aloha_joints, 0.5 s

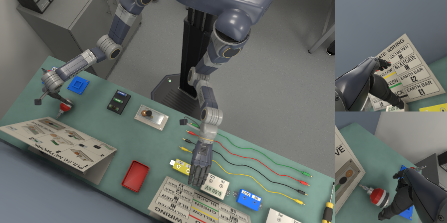R joints 15 49 -10 52 -18 -90 73, 607 -371 93, 2 17 -99, 15 -97 -16, 71, tips 15 -12 123, 15 106 123, 6 44 74, -10 40 66, -21 39 60. L joints -42 15 75 115 5 -54 -20, 501 380 200, 47 19 -86, -80 -33 -50, 96, tips 15 12 123, 21 -106 124, 4 -106 125, -13 -107 122, -28 -104 102. Torso joints 635. Base. Camera 635 369 1181, -26 -22 -94, -60 80 -2
[-0.732, 0.262, 1.316, 2.004, 0.083, -0.937, -0.356, 1.00, 0.015, 0.012, 0.123, 0.021, -0.106, 0.124, 0.004, -0.106, 0.125, -0.013, -0.107, 0.122, -0.028, -0.104, 0.102, 0.255, 0.848, -0.182, 0.908, -0.315, -1.574, 1.281, 0.74, 0.015, -0.012, 0.123, 0.015, 0.106, 0.123, 0.006, 0.044, 0.074, -0.010, 0.040, 0.066, -0.021, 0.039, 0.060, 0.635, 0.000, 0.000, 0.000]

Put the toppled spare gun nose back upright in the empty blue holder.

[-0.740, 0.250, 1.323, 2.017, 0.091, -0.942, -0.349, 1.00, 0.015, 0.012, 0.123, 0.021, -0.106, 0.124, 0.004, -0.106, 0.125, -0.013, -0.107, 0.122, -0.028, -0.104, 0.102, 0.257, 0.837, -0.183, 0.934, -0.315, -1.584, 1.276, 0.74, 0.015, -0.012, 0.123, 0.015, 0.106, 0.123, 0.006, 0.043, 0.075, -0.010, 0.040, 0.066, -0.021, 0.040, 0.059, 0.635, 0.030, 0.006, 0.000]
